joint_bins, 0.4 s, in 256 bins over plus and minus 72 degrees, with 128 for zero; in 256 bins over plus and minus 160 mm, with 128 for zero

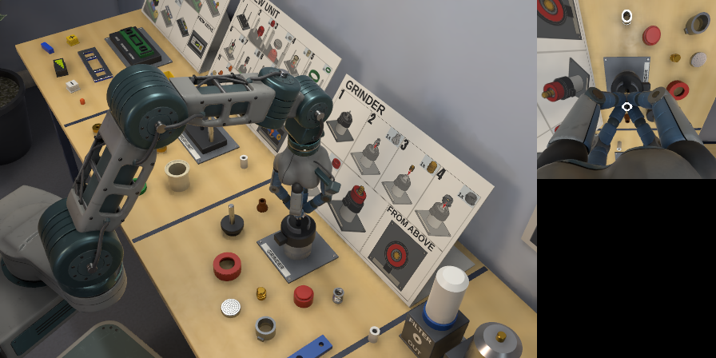R joints 89 -67 26 90 -1 64 -137, 455 -321 947, 0 0 -100, -44 90 0, 11, tips 0 -14 157, 15 0 157, 0 16 157, -15 0 157. Torso joints 569. Base. Camera -221 -796 1845, 54 45 -71, 64 -77 0

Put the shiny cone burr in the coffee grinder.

128 128 129 130 128 125 128 0 128 128 128 128 128 128 128 128 128 128 128 128 128 128 128 128
